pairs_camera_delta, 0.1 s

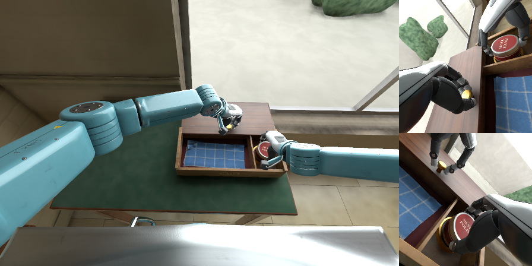R 249 66 646, 0 48 88, 2 -88 48, 62, tips 15 8 125, 21 85 126, 4 85 125. L 116 -22 667, 0 55 83, -83 47 -31, 17, tips 15 -30 124, 21 -62 125, 3 -63 125. Base. Head 0 57. Camera 1458, 0 -55 -83

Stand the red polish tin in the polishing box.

R: position x=+0 y=+0 z=+0 grip=-15 thumb thumb_x=+0 thumb_y=+11 thumb_z=-1 index index_x=+0 index_y=-5 index_z=+0 middle middle_x=+0 middle_y=-5 middle_z=+0 | L: position x=-1 y=-1 z=+1 rotation rx=+0.1 ry=+0.0 rz=+0.0 grip=-15 thumb thumb_x=+0 thumb_y=-16 thumb_z=-5 index index_x=-1 index_y=+14 index_z=-5 middle middle_x=+1 middle_y=+6 middle_z=-2
